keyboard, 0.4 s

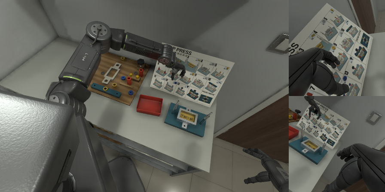R 375 503 52, -21 96 19, 31 -12 94, 81, tips 13 -10 103, 18 89 104, 3 90 105, -11 90 102, -24 88 86. L 213 578 520, 5 99 -9, -88 1 -47, 48, tips 13 -9 105, 20 -70 106, 5 -70 105, -8 -34 55, -18 -33 50. Base. Camera 753, 3 83 55, 100 -4 0

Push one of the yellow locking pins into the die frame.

L> a81 f28 w43 i1 e6 x16 index 0 5 0 middle 0 4 0
